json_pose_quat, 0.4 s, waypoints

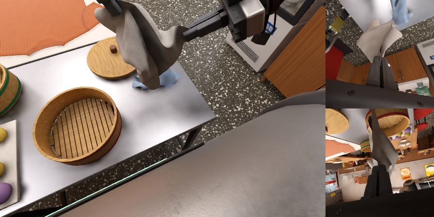R 340 -200 1090, 29 84 -46, -95 31 -3, 2. L 392 -71 1149, -15 -42 -89, 78 -61 16, 2. Base. Head -25 62. Camera 98 -27 1304, 43 -20 -88, -42 -91 0
{"right": {"position": [0.340, -0.200, 1.090], "rotation": [0.427, -0.509, 0.686, 0.295], "gripper": 0.002}, "left": {"position": [0.392, -0.071, 1.149], "rotation": [0.165, 0.883, 0.410, -0.160], "gripper": 0.002}, "base": [0.000, 0.000, 0.000], "head": [-0.435, 1.082]}

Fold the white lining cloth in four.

{"right": {"position": [0.348, -0.212, 1.115], "rotation": [0.340, -0.584, 0.690, 0.258], "gripper": 0.000}, "left": {"position": [0.385, -0.069, 1.145], "rotation": [0.197, 0.811, 0.516, -0.194], "gripper": 0.000}}
